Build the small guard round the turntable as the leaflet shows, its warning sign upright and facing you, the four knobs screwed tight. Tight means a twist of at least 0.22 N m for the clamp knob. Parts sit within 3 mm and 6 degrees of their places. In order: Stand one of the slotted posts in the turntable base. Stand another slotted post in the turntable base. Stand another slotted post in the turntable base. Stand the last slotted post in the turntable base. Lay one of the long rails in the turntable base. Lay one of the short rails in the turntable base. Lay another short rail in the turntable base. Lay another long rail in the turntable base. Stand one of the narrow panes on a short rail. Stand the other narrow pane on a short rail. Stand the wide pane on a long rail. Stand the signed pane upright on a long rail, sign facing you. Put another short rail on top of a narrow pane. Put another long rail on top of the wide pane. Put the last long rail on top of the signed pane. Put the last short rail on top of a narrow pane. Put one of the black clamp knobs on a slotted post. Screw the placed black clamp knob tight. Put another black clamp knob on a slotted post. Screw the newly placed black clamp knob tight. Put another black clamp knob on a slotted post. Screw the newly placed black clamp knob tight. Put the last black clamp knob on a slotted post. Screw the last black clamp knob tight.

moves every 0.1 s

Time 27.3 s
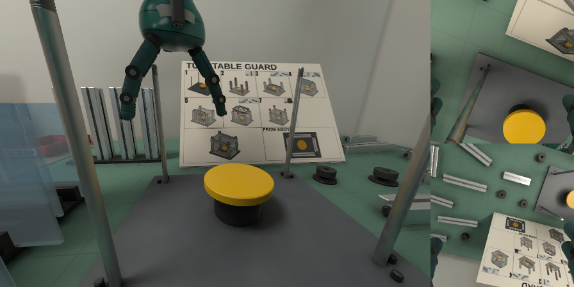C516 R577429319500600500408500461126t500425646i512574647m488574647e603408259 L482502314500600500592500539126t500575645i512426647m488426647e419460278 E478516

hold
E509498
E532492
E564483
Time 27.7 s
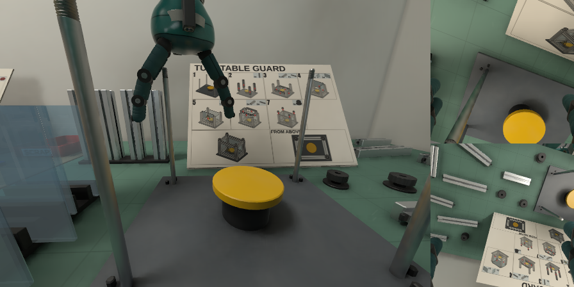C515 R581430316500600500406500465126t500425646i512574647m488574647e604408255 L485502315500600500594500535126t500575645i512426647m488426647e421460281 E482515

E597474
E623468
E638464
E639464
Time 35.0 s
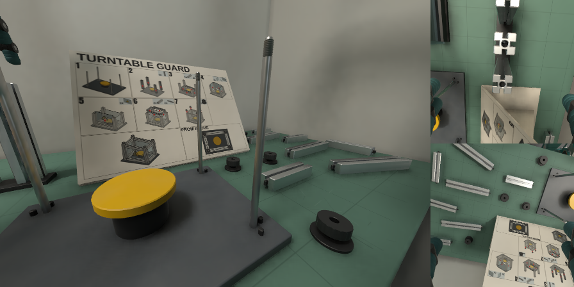C515 R541430338500600500430500428126t500425646i512574647m488574647e589408293 L412478310500600500450500587126t500575645i512426647m488426647e420439239 E454515

L482499489500497500500 B494498483
L481500488500497500500 B494497481
L480500486500496500500 B494497480
L479501486500495500500 B493496480
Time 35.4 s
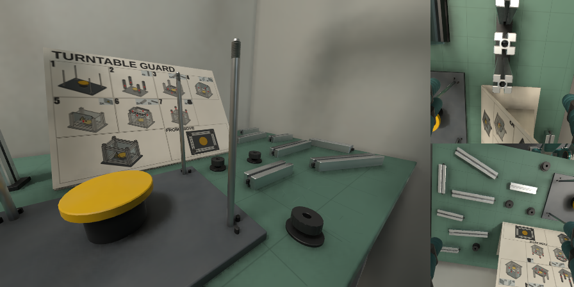C515 R540430343500600500430500429126t500425646i512574647m488574647e587408298 L402477310500600500446500584126t500575645i512426647m488426647e412439239 E454515

L477500484500495500500 B492496479
L478499483500496500500 B492496477
L478499482500496500500 B493497476
L477501482500496500500 B493497477
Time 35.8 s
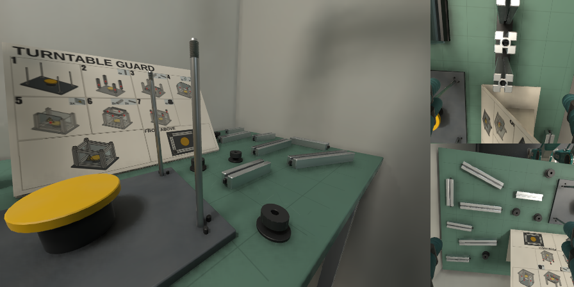C515 R543433338500600500430500429126t500425646i512574647m488574647e590411293 L396480299500600500441500580126t500575645i512426647m488426647e409442229 E454515

L476501482500495500500 B492496477
L478500482500495500500 B492496478
L481499482500496500500 B493496478
L482500483500496500500 B493497479
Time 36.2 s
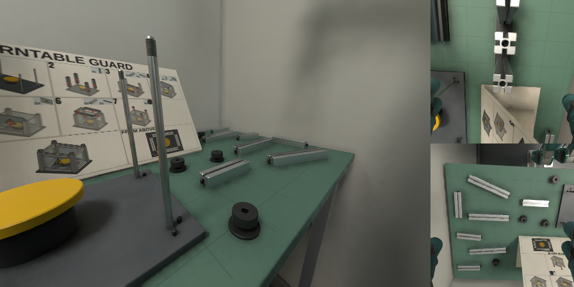C516 R538430338500600500430500429126t500425646i512574647m488574647e586408292 L382478291500600500435500576126t500575645i512426647m488426647e399440221 E454515

L482501484500496500500 B493497480
L483500484500496500500 B494497482
L486499486500497500500 B495497484
L488500488500498500500 B495498486
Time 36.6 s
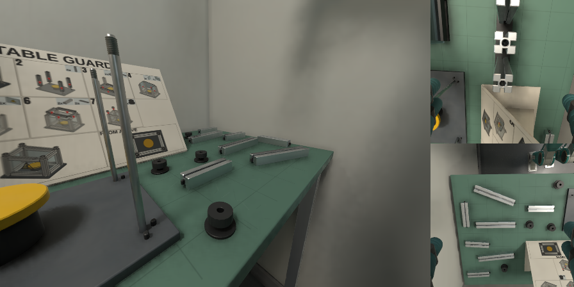C516 R542434341500600500430500428126t500425646i512574647m488574647e589412296 L378481287500600500431500572126t500575645i512426647m488426647e400443218 E454515

L489501490500498500500 B496498488
L492500491500498500500 B497498490
L494500494500498500500 B498499492
L496500497 B498499495
